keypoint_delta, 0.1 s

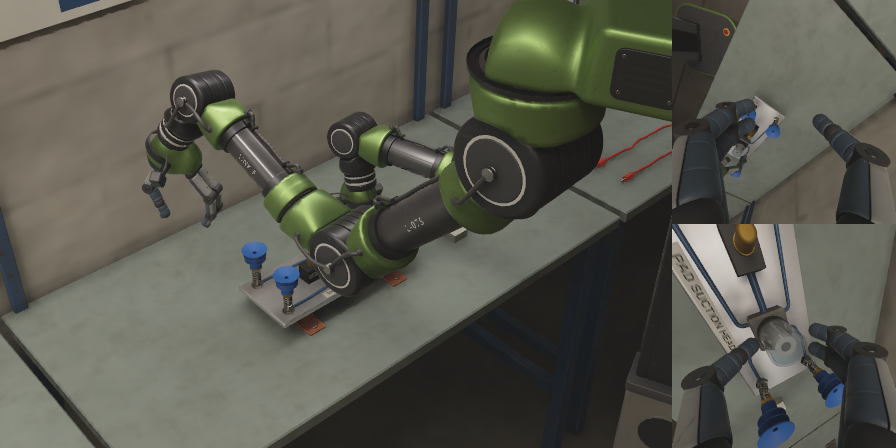R 4 1163 1531, -20 92 33, -47 -38 80, 54, tips 0 -36 145, 12 35 147, -12 35 147. L -266 934 1285, 7 100 -2, -95 7 30, 64, tips 0 41 145, 12 -40 146, -12 -40 146. Base. Camera 1284, -1 60 80, 100 2 0

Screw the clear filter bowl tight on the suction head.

R520501524497501485430499418t500500500i500501500m500500500 L500500500496500502504500499t500500500i500500500m500500500 B500500500
